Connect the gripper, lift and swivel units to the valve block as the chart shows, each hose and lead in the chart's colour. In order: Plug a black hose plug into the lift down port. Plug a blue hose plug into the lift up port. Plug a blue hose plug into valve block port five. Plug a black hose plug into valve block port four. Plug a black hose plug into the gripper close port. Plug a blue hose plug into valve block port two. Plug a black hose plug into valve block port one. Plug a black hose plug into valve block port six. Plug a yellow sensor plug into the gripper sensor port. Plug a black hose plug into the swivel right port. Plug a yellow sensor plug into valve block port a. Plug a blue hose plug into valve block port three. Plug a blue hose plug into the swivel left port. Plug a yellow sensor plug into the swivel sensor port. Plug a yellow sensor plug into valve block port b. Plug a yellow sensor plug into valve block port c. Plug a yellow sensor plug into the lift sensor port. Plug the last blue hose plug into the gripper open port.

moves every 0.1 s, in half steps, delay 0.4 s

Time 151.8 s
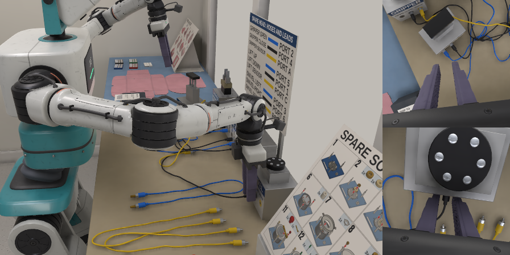C526 R541656464507600501516500401023e483576412 L477603606520598499492500400023e405569641

R448438459501492496500 L500552415497476506500
R449432455501490494500 L498554413497476506493
R451430455503488496500 L498554413497476506500e565496476
R451430453503488496500 L498552413497476506500e570496469
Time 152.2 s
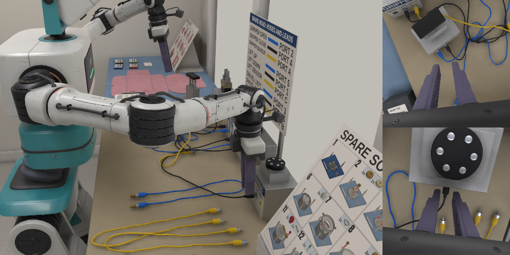C526 R538648463507600501518500402023e481574409 L477608598518598500499500400023e409569641

R451428451501488496500e446480448 L500552413497476506500e573502463
R451428451501488496500e445482454 L498554413497474508500e576506458
R451428453501490496500 L498552413497474508500
R451430453503490496500 L498552413497476506500
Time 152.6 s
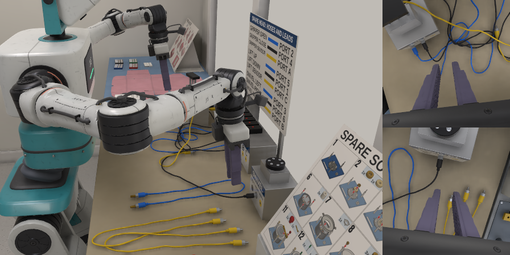C526 R527634454511599503525501403023e471569395 L477620579513599501518499402023e423568636

R455432456503490496500 L500552413497476506500
R458438461500490498500 L500554413495476505500
R468452470500492498500 L499556419495478503500
R479468480500494500500 L498558429497480504500
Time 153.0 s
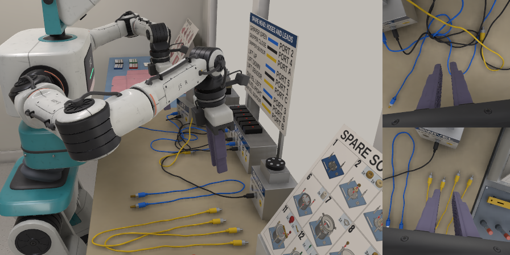C526 R516618444515599506533500405023e458566384 L477632560507600502536499407016e440569626

R490484488 L499552447497484504500
L502544466498490502500e519516471
R500498500500500500500 L501538480498494500500e511512482
Re498496500 L500534486498496500500e506520489
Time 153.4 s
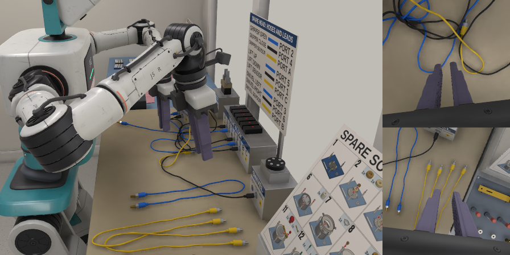C526 R507605435518598508539501408023e448566378 L476644541503600501552500415016e455575613

L500534490
L499534492
L499536496500498500500
R500502500 L500530498
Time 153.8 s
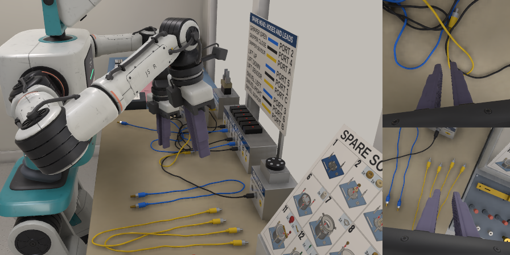C526 R506603434518598508540501409023e448567377 L476654532501600501560500420016e460579605

L500518498
hold
hold
hold
